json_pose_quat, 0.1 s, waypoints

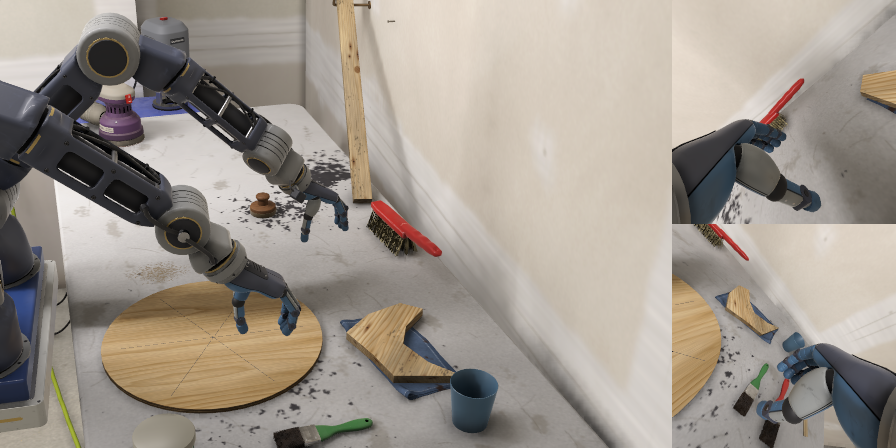R 631 -300 933, 0 0 -100, 100 0 0, 44, tips 12 11 105, 18 67 105, 3 68 105, -11 68 102. L 818 97 857, 4 -5 -100, -95 -32 -2, 76, tips 13 5 104, 18 -83 105, 3 -84 105, -11 -84 102. Camera 472 -1308 1630, 22 86 -46, 97 -24 2
{"right": {"position": [0.631, -0.300, 0.933], "rotation": [0.000, 0.707, 0.707, 0.000], "gripper": 0.044, "thumb": [0.012, 0.011, 0.105], "index": [0.018, 0.067, 0.105], "middle": [0.003, 0.068, 0.105], "ring": [-0.011, 0.068, 0.102]}, "left": {"position": [0.818, 0.097, 0.857], "rotation": [0.010, 0.813, -0.581, 0.030], "gripper": 0.076, "thumb": [0.013, 0.005, 0.104], "index": [0.018, -0.083, 0.105], "middle": [0.003, -0.084, 0.105], "ring": [-0.011, -0.084, 0.102]}}

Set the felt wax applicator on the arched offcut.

{"right": {"position": [0.630, -0.301, 0.933], "rotation": [0.002, 0.706, 0.708, 0.003], "gripper": 0.045, "thumb": [0.013, 0.011, 0.105], "middle": [0.003, 0.067, 0.106]}, "left": {"position": [0.807, 0.150, 0.857], "rotation": [0.025, 0.807, -0.588, 0.047], "ring": [-0.011, -0.085, 0.102]}}
